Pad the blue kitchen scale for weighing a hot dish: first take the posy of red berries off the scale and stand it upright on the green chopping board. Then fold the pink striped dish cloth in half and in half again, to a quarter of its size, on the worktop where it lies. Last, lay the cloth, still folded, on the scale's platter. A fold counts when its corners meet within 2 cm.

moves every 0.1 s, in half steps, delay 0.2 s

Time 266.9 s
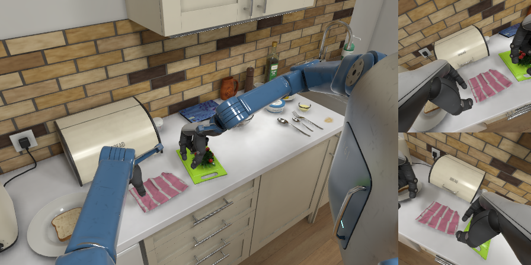C535 R488675458481597486440500580019t522538677i523595678m508562606r486557594l469556584e605620516 L444675425520597514560499420019t521462677i522405678m508439605r486443594l470444584e467601281

hold
L501496496
hold
hold
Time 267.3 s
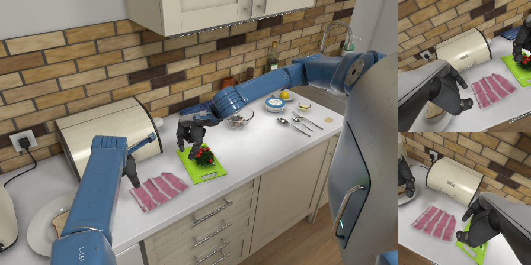C535 R486671462481597485440500580019t522538677i523595678m508562606r486557594l469556584e606615518 L440671428520597514560499420019t521462677i523405678m508439605r486443594l470444584e467598285

hold
hold
R501500498 L501500498
hold
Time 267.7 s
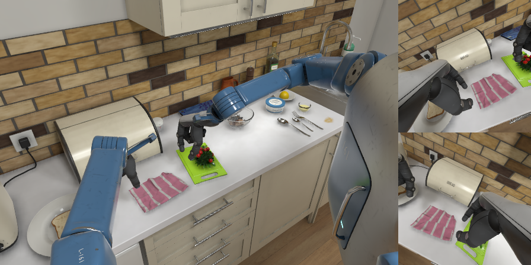C535 R486671462481597485440500580019t522538677i523595678m508562606r486557594l469556584e606615518 L440671428520597514560500420019t521462677i523405678m508439605r486443594l470444584e467599285

L501498498
hold
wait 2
R489518502496498495500 L504520505505500503500
R473542503492496490500 L504544515510500507500
